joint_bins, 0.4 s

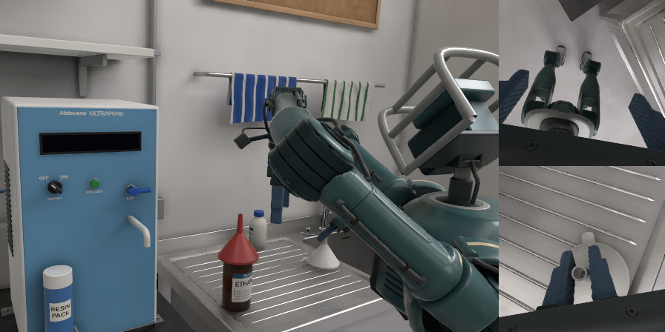R joints 128 38 110 100 100 67 46, 274 -659 111, 63 -12 -77, -18 -98 0, 16. L joints 130 13 -89 89 129 -99 80, 352 -8 383, 0 0 -100, 0 -100 0, 110. Torso joints 455. Camera 259 817 617, 19 -97 -18, -98 -20 5

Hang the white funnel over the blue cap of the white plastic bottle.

139 98 114 123 127 123 177 0 128 128 128 128 128 128 128 255 128
